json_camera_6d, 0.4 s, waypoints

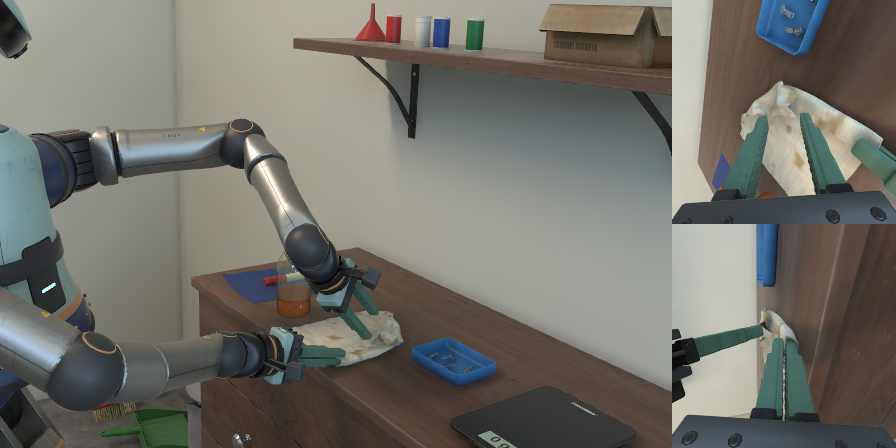R 0 221 1281, 73 13 67, -27 96 12, 2. L 56 168 1326, 44 59 68, -30 81 -51, 36. Camera 581, 3 -96 -28
{"right": {"position": [0.000, 0.221, 1.281], "rotation": [0.625, 0.265, -0.734, -0.270, 0.956, 0.115], "gripper": 0.002}, "left": {"position": [0.056, 0.168, 1.326], "rotation": [0.847, -0.021, -0.531, -0.297, 0.810, -0.506], "gripper": 0.036}}

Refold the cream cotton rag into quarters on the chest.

{"right": {"position": [0.000, 0.223, 1.281], "rotation": [0.622, 0.268, -0.736, -0.277, 0.954, 0.113], "gripper": 0.000}, "left": {"position": [0.055, 0.179, 1.329], "rotation": [0.849, -0.023, -0.528, -0.292, 0.812, -0.505], "gripper": 0.036}}
